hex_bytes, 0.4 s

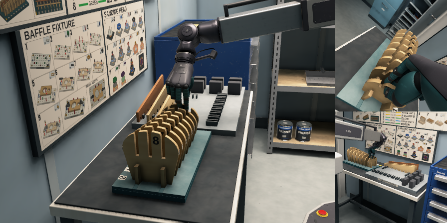R 40 393 1061, -1 100 1, -31 0 -95, 4, tips 14 37 122, 24 56 121, 5 56 122, -8 29 65, -17 31 57. Base. Camera 518, -1 36 93, 100 4 0

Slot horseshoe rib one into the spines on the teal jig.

80A7F9857800800800FFF800800800800800800800800800800800800800800800800800800
